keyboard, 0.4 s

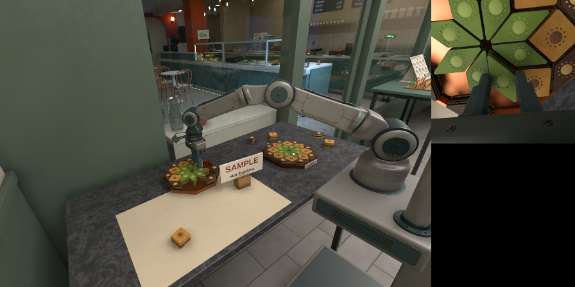R -113 502 830, 0 100 0, -56 0 83, 30. Base. Camera 1415, -3 44 90, 100 6 0

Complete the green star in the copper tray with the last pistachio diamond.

> a2 f6 s1 x4
